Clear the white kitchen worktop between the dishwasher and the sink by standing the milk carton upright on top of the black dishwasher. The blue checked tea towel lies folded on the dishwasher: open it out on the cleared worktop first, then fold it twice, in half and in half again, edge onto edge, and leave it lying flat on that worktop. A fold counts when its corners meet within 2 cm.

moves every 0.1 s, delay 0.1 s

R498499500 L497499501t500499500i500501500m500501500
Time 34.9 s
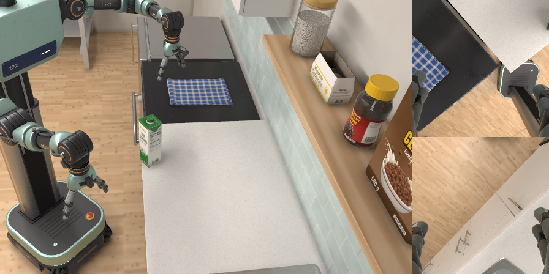C543 R431760445500600500559500581126t500425646i512574647m488574647e370728489 L486754622500600500441500419126t500575645i512426647m488426647e436708684

L494501493497498501500t500491500i500509500m500509500
L489504481491496503500t500493502i500504501m500504501
L486506473487494504500t500484504i500512503m500512503
L485506470487493505500t500498499i500504499m500504499
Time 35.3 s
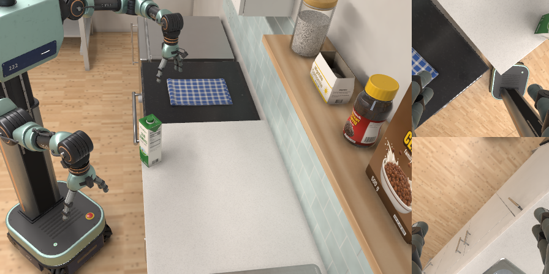C543 R431760445500600500559500581126t500425646i512574647m488574647e370728489 L483756617497600491444491417119t500568647i512432647m488432647e436710684

L483504467486492506500i500502499m500502499
L482501466485491507500t500504497i500500498m500500498
L481499467484490509500t500499500i500501500m500501500
L480498466484490510500t500484503i500513502m500513502
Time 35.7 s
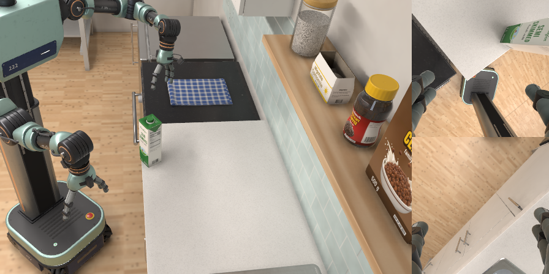C543 R431760445500600500559500581126t500425646i512574647m488574647e370728489 L476758601489595469458468415112t500566646i512436647m488436647e435715683

L480495465484489511500t500498500i500501500m500501500
L480492465483489512500t500502499i500498499m500498499
L480489465483488514500
L479486465484487516500
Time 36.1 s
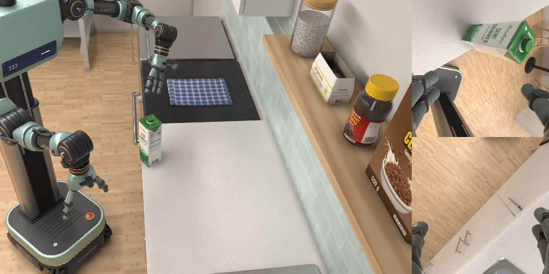C543 R431760445500600500559500581126t500425646i512574647m488574647e370728489 L468755585480581445480442421106t500562646i512439647m488439647e434719682

L481483467484488517500
L482480468483487519500
L483478470484487521500
L484476473484487523500
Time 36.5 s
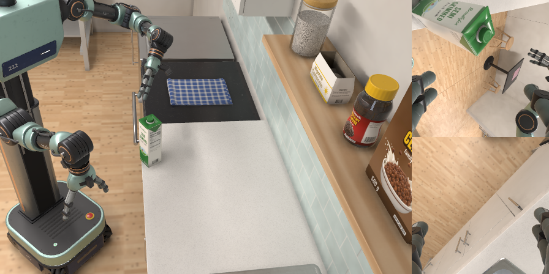C543 R431760445500600500559500581126t500425646i512574647m488574647e370728489 L460747570474559423514424437109t500564646i512437647m488437647e432726680

L487473475484487524500
L489471477485488525500
L491470480485488527500
L495471483485489528500
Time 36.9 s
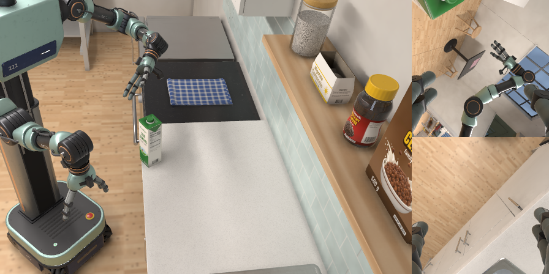C543 R431760445500600500559500581126t500425646i512574647m488574647e370728489 L455735558473529408553425461109t500564646i512437647m488437647e428732679

L498471486485489530500
L500471489485490531500
L503472493486491531500
L506473495486491532500
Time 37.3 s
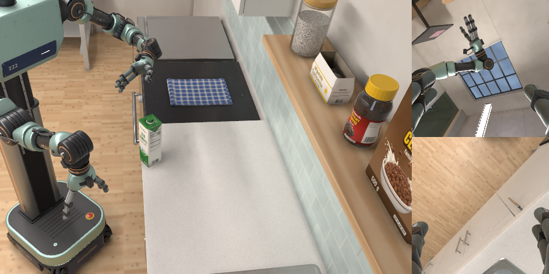C543 R431760445500600500559500581126t500425646i512574647m488574647e370728489 L455722552483497401587453486109t500564646i512437647m488437647e424739676

L509476498486492533500
L511479500486493534500
L513483503486494534500
L514486505486495534500
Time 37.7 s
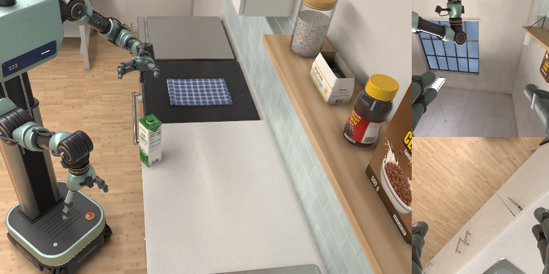C543 R431760445500600500559500581126t500425646i512574647m488574647e370728489 L461711551502473404600501502109t500564646i512437647m488437647e419744674

L516490506486496535500
L516494507486496535500
L516498508486496535500
L516502509486497534500
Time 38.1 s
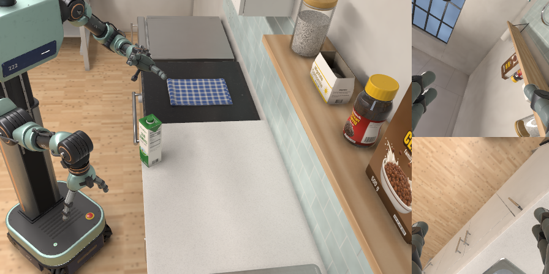C543 R431760445500600500559500581126t500425646i512574647m488574647e370728489 L469708554527462411584554502109t500564646i512437647m488437647e413750671

L514506509487498533500
L512509508488498531500
Re501498499 L511512509487498531500e487510492
L510515509487498531500
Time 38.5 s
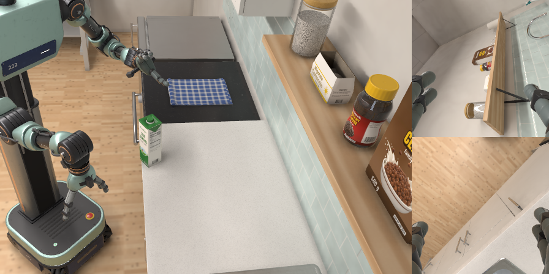C543 R431760445500600500559500581126t500425646i512574647m488574647e370727489 L477711557548465420548587490109t500564646i512437647m488437647e406754668

L509518508487499532500
L507519507487499532500
L503522506487498531500
L500523505487498531500
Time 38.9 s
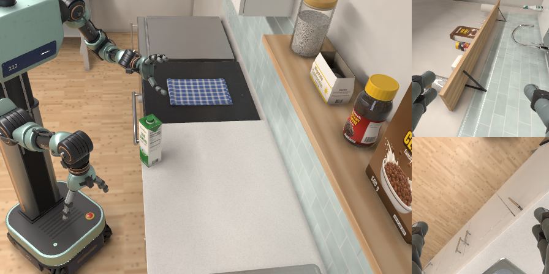C543 R431760445500600500559500581126t500425646i512574647m488574647e370728489 L481720560565478427502596472109t500564646i512437647m488437647e401759666

L498524504487499530500
L496525503488499529500
L494525502489499529500
L491525501489499528500
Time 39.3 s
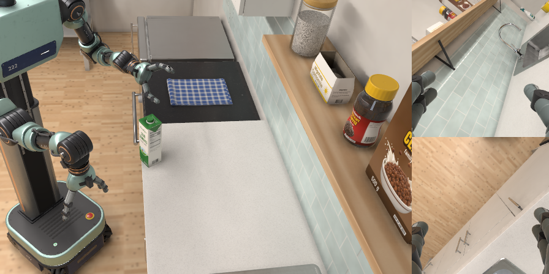C543 R431760445500600500559500581126t500425646i512574647m488574647e370728489 L481732562572496431460580454109t500564646i512437647m488437647e394762662

L489524500490499526500
L487523499491499526500
L485521498491499525500
L483520497491499524500
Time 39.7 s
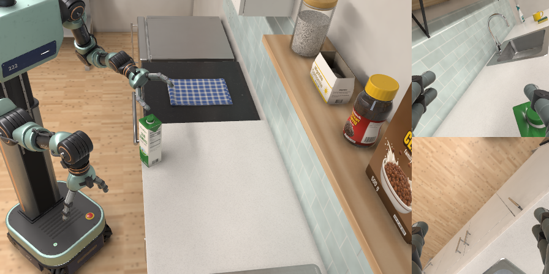C543 R431760445500600500559500581126t500425646i512574647m488574647e370728489 L476744561571516431434550443109t500564646i512437647m488437647e389764659

L483518497492499523500
L482517497493500522500
L482516497493500520500
L482514497494499519500
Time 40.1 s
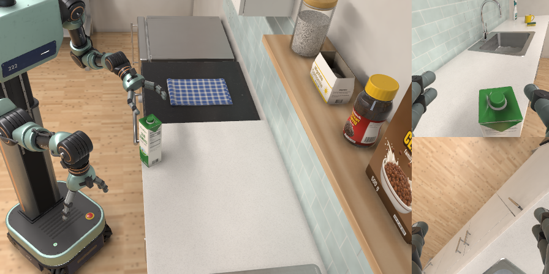C543 R431760444500600500559500581126t500425646i512574647m488574647e370728489 L468753560564531429423518438109t500564646i512437647m488437647e383765657

L484510498496499516500
L491505499498500508500
hold
hold
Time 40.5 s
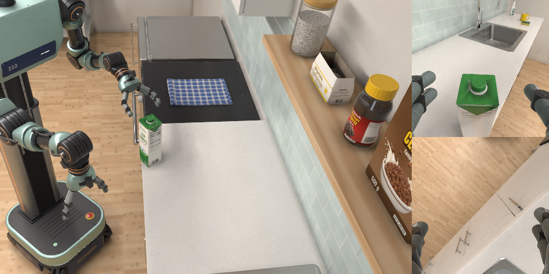C543 R431760444500600500559500581126t500425646i512574647m488574647e370728489 L463757559558538428422500437109t500564646i512437647m488437647e380766655

hold
hold
hold
L498498501
hold
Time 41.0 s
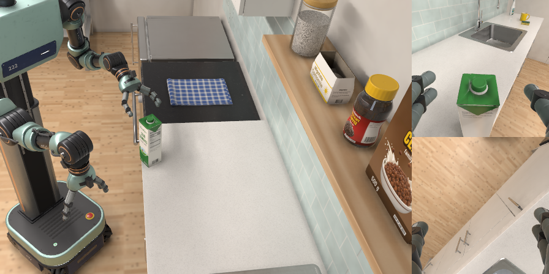C543 R431760445500600500559500581126t500425646i512574647m488574647e370728489 L464757559558538428422500437109t500564646i512437647m488437647e380766655

L498498501
hold
hold
L500503499t500497500i500503500m500503500
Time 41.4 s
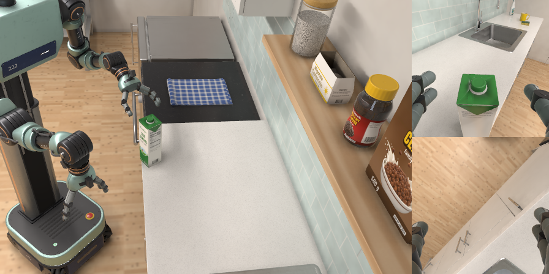C543 R431760445500600500559500581126t500425646i512574647m488574647e370728489 L463756559558538428422500437109t500564646i512437647m488437647e380766655

L502508498t500493501i500505501m500505501
L504514495t500496500i500503500m500503500
L505520493t500496501i500504501m500504501
L507525492t500486501i500512501m500512501
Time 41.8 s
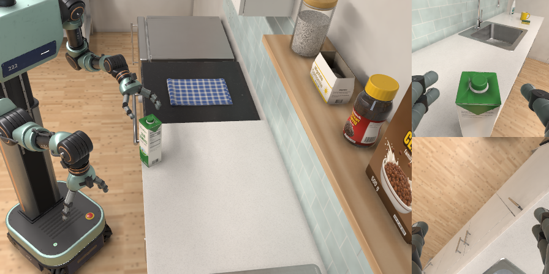C543 R431760445500600500559500581126t500425646i512574647m488574647e370728489 L465760558558538428422500437101t500559646i512441647m488441647e378767652

L508529491t500499500i500504500m500504500
L508527491499500501500t500501499i500502499m500502499
L507523492t500503499i500501499m500501499
L504515495500500500500t500486500i500512500m500512500
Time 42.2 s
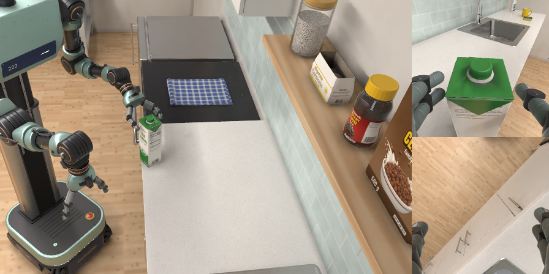C543 R431760444500600500559500581126t500425646i512574647m488574647e370728489 L468772553558538428422500437091t500555647i512447647m488447647e375768646

L502509498t500497500i500502500m500502500
L500504500t500503499i500496500m500496500
hold
hold
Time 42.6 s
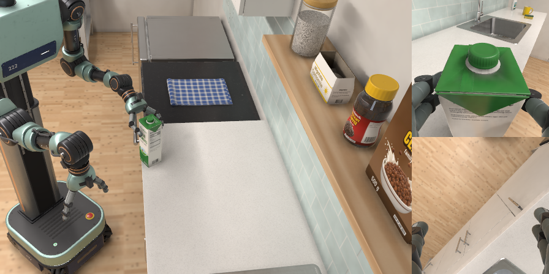C543 R431760444500600500559500581126t500425646i512574647m488574647e370728489 L470778552558538428422499437083t500551646i512451647m488451647e375769643

Lt500495500i500504500m500504500
Lt500493500i500504500m500504500
Li500504500m500504500
L499499500i500504500m500504500
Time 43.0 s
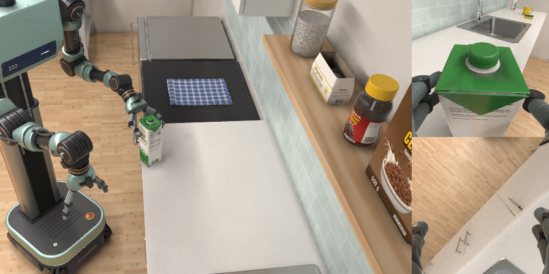C543 R431760444500600500559500581126t500425646i512574647m488574647e370728489 L470778552558538428422499437084t500551646i512450647m488450647e375769643

Li500504500m500504500
Li500504500m500504500
Lt500498500i500504500m500504500
Lt500497500i500505500m500505500
Lt500497500i500505500m500505500
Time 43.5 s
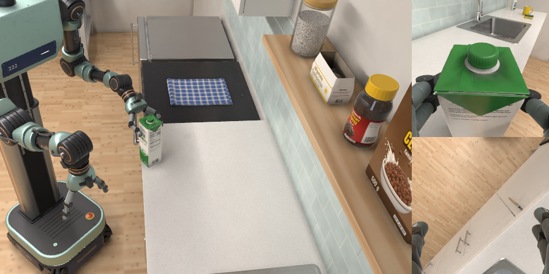C543 R431760444500600500559500581126t500425646i512574647m488574647e370728489 L470778552558538428422499437074t500547646i512456647m488456647e375769643

Lt500497500i500505500m500505500
Lt500497500i500505500m500505500
Lt500496500i500500499m500500499
Lt500495500m500499500
Lt500495500i500499500
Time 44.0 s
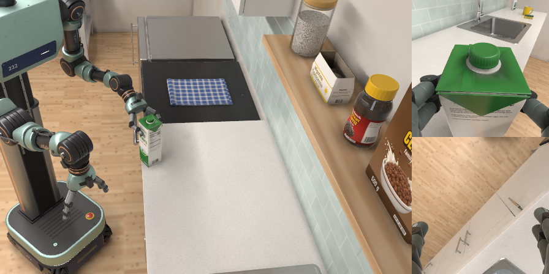C543 R431760445500600500559500581126t500425646i512574647m488574647e370728489 L470778552558538428422499437067t500543646i512459647m488459647e375769643

Lt500499500i500501500m500501500
L499499501t500488498i500511499m500511499
Lt500475495i500522497m500521497
Lt500466489i500528494m500528494
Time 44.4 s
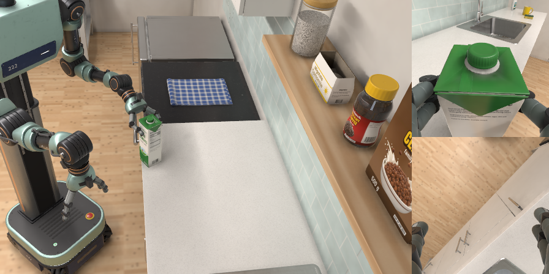C543 R431760444500600500559500581126t500425646i512574647m488574647e370728489 L470778552558538428422500437063t500540645i512460646m488460647e375769643

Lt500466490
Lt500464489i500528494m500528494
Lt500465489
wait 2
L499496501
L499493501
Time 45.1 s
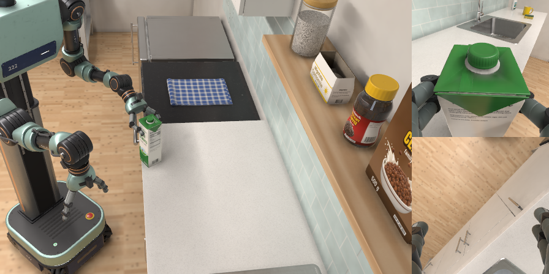C543 R431760444500600500559500581126t500425646i512574647m488574647e370728489 L470778552558538428422500437061t500539645i512461646m488461646e375769643

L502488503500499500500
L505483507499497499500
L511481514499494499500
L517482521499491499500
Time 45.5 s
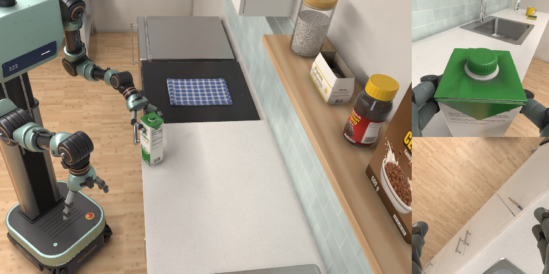C543 R431760444500600500559500581126t500425646i512574647m488574647e370728489 L472774554560539430424499435061t500539645i512461646m488461646e376769645

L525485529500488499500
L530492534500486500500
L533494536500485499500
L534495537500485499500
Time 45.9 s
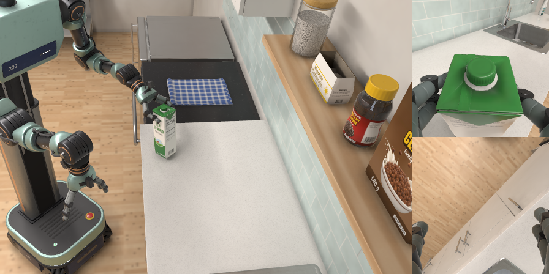C543 R431760445500600500559500581126t500425646i512574647m488574647e370728489 L485770567572539442438499422061t500539645i512461646m488461646e387765656

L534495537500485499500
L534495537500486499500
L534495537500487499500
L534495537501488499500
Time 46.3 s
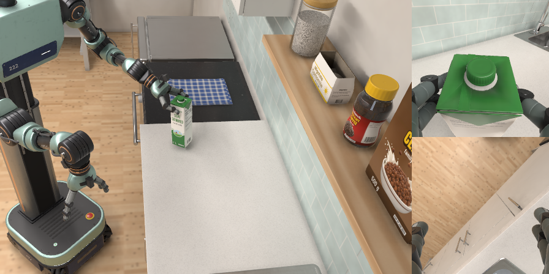C543 R431760445500600500559500581126t500425646i512574647m488574647e370728489 L502770583582538458455499411061t500539645i512461646m488461646e400758667

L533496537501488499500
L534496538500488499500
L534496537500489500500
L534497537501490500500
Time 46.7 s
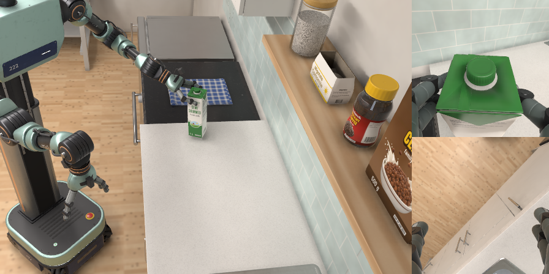C543 R431760445500600500559500581126t500425646i512574647m488574647e370728489 L518770599588538473471499404061t500539645i512461646m488461646e411749674

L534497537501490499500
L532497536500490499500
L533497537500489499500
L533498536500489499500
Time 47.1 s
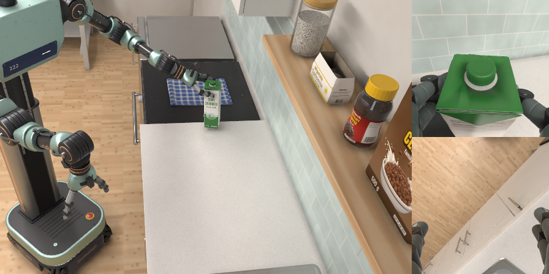C543 R431760445500600500559500581126t500425646i512574647m488574647e370728489 L535770616591539486486499401061t500539645i512461646m488461646e419743676

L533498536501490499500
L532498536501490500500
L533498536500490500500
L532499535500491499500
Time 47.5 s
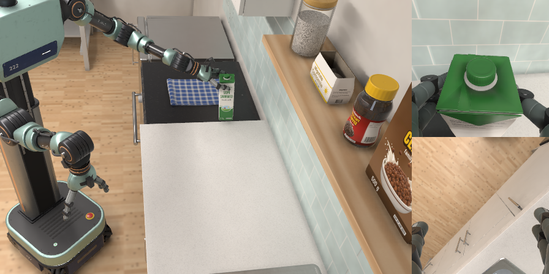C543 R431760445500600500559500581126t500425646i512574647m488574647e370728489 L551771632592539501501499400061t500539645i512461646m488461646e426742671

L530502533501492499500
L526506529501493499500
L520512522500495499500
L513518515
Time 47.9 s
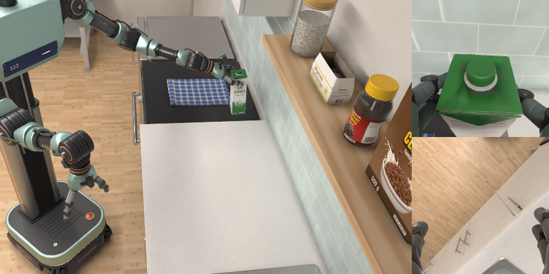C543 R431760445500600500559500581126t500425646i512574647m488574647e370728489 L566775647592538511513499401061t500539645i512461646m488461647e433742662

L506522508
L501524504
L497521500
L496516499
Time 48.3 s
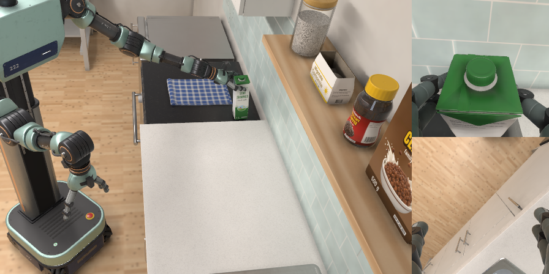C543 R431760445500600500559500581126t500425646i512574647m488574647e370728489 L570787651592538512514499401061t500539645i512461646m488461646e438743653

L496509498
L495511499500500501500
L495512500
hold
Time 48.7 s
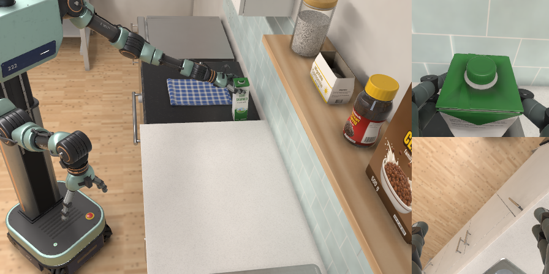C543 R430760444500600500559500581126t500425646i512574647m488574647e370728489 L569789650592536512513500401061t500539645i512461646m488461646e440743648

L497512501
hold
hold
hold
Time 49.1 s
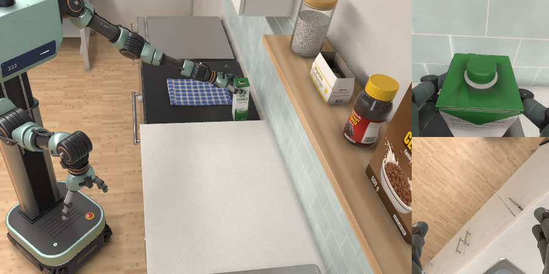C543 R431760444500600500559500581126t500425646i512574647m488574647e370728489 L570789650592536512513500401061t500539645i512461646m488461646e441743647

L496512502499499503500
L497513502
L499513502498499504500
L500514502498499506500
